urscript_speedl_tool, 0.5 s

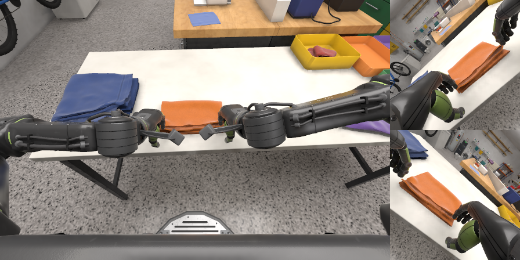R 95 431 298, -1 99 10, -14 -10 99, 47, tips 15 16 124, 21 78 125, 4 78 125, -12 79 122, -28 81 110. L -113 432 283, 1 99 10, -8 10 -99, 48, tips 15 -15 125, 21 -78 125, 4 -78 126, -13 -79 122, -28 -80 109. Base. Head 0 55. Camera 508, 0 82 57, 100 0 0

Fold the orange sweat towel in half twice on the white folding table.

speedl(in_tool([-0.006, 0.023, 0.008, -0.27, -0.01, 0.00]), a=5) # right
rq_move(146) # right
set_thumb([0.000, 0.005, 0.000]) # right
set_index([0.000, -0.003, -0.002]) # right
set_middle([0.000, -0.002, 0.000]) # right
set_ring([0.000, -0.005, 0.000]) # right
set_little([0.000, -0.005, 0.000]) # right
speedl(in_tool([0.002, -0.028, 0.008, 0.27, -0.01, 0.00]), a=5) # left
rq_move(142) # left
set_thumb([0.000, -0.012, -0.002]) # left
set_index([0.000, 0.004, 0.000]) # left
set_middle([0.000, 0.003, -0.002]) # left
set_ring([0.000, 0.006, 0.000]) # left
set_little([-0.001, 0.006, 0.000]) # left
set_base([0.000, 0.000, 0.000])
set_head([0.00, 0.00])
